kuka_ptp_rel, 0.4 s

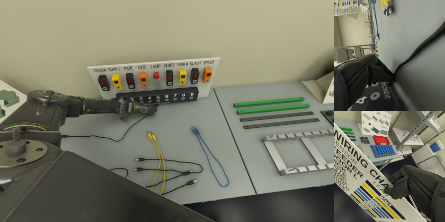R joints 41 113 -44 66 109 -71 -7, 288 -727 1273, -16 11 -98, 83 -52 -19, 0, tips 12 33 104, 18 43 105, 3 43 104, -11 41 101, -23 41 92. L joints 46 54 -92 70 9 24 -9, 539 287 861, 74 -3 -67, 2 100 -3, 0, tips 13 -34 106, 14 -46 106, 6 -37 58, -8 -35 51, -18 -34 46. Torso joints 873. Base. Head 23 54. Camera 119 26 1533, 53 23 -81, 39 -92 0

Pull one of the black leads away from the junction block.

L: PTP_REL {A1 -10.04, A2 4.51, A3 9.96, A4 11.12, A5 4.73, A6 -8.31, A7 -7.93}
L: GRIP(0.3)
